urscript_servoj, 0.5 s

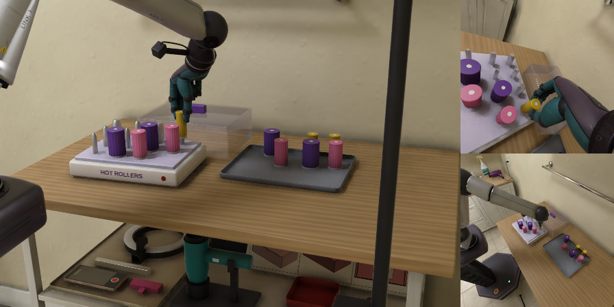R joints 26 36 -12 83 50 66 -104, 549 -196 120, -1 2 -100, 71 70 1, 16, tips 15 30 124, 24 63 126, 6 59 125, -10 43 56, -22 41 51. Torso joints 595. Base. Camera -653 -699 488, 90 29 -34, 30 -95 -2
servoj([0.4610, 0.6319, -0.2137, 1.4502, 0.8716, 1.1507, -1.8123])
rq_move(212)
set_thumb([0.015, 0.030, 0.124])
set_index([0.024, 0.063, 0.126])
set_middle([0.006, 0.059, 0.125])
set_ring([-0.010, 0.043, 0.056])
set_little([-0.022, 0.041, 0.051])
set_torso([0.595])
set_base([0.000, 0.000, 0.0000])

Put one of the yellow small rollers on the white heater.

servoj([0.4647, 0.6541, -0.2062, 1.4627, 0.8837, 1.1230, -1.8385])
rq_move(253)
set_thumb([0.017, 0.041, 0.121])
set_index([0.022, 0.053, 0.123])
set_middle([0.006, 0.057, 0.124])
set_little([-0.021, 0.041, 0.051])
set_base([0.000, 0.000, -0.0001])
